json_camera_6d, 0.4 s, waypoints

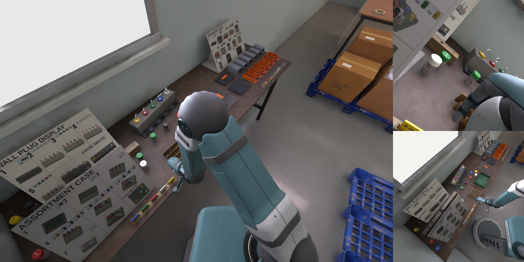R -104 194 861, -7 51 86, -65 -68 35, 10, tips 15 29 125, 15 65 126, 6 43 74. Base. Camera 910, 0 -58 -82
{"arm": {"position": [-0.104, 0.194, 0.861], "rotation": [-0.761, 0.533, -0.371, -0.646, -0.679, 0.349], "gripper": 0.010, "thumb": [0.015, 0.029, 0.125], "index": [0.015, 0.065, 0.126], "middle": [0.006, 0.043, 0.074]}, "base": [0.000, 0.000, 0.000]}

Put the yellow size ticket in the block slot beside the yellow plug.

{"arm": {"position": [-0.121, 0.230, 0.875], "rotation": [-0.727, 0.560, -0.397, -0.683, -0.649, 0.335], "gripper": 0.009, "thumb": [0.015, 0.030, 0.124], "index": [0.015, 0.065, 0.126], "middle": [0.006, 0.043, 0.074]}, "base": [0.000, 0.000, 0.000]}
